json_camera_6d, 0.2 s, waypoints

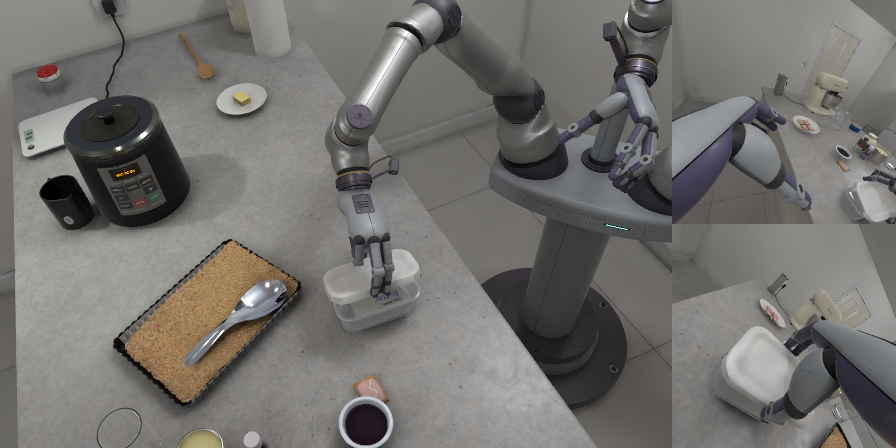R 63 87 1028, -1 90 44, 25 43 -87, 92, tips 16 -1 137, 28 107 138, 5 107 138, -11 27 71. L 417 -112 931, -67 70 23, -39 -60 70, 106, tips 17 12 136, 28 -115 137, 6 -116 138, -18 -116 134. Camera 930, -10 -66 -75
{"right": {"position": [0.063, 0.087, 1.028], "rotation": [0.968, -0.104, 0.227, 0.250, 0.433, -0.866], "gripper": 0.092, "thumb": [0.016, -0.001, 0.137], "index": [0.028, 0.107, 0.138], "middle": [0.005, 0.107, 0.138], "ring": [-0.011, 0.027, 0.071]}, "left": {"position": [0.417, -0.112, 0.931], "rotation": [-0.630, -0.383, -0.675, -0.387, -0.599, 0.701], "gripper": 0.106, "thumb": [0.017, 0.012, 0.136], "index": [0.028, -0.115, 0.137], "middle": [0.006, -0.116, 0.138], "ring": [-0.018, -0.116, 0.134]}}

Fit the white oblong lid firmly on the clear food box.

{"right": {"position": [0.064, 0.088, 1.028], "rotation": [0.968, -0.104, 0.227, 0.249, 0.433, -0.866], "gripper": 0.077, "thumb": [0.017, 0.031, 0.137], "index": [0.027, 0.091, 0.140], "middle": [0.005, 0.090, 0.137], "ring": [-0.011, 0.027, 0.071]}, "left": {"position": [0.417, -0.112, 0.931], "rotation": [-0.630, -0.383, -0.676, -0.388, -0.599, 0.701], "gripper": 0.106, "thumb": [0.017, 0.012, 0.136], "index": [0.028, -0.115, 0.137], "middle": [0.005, -0.116, 0.138], "ring": [-0.018, -0.116, 0.134]}}
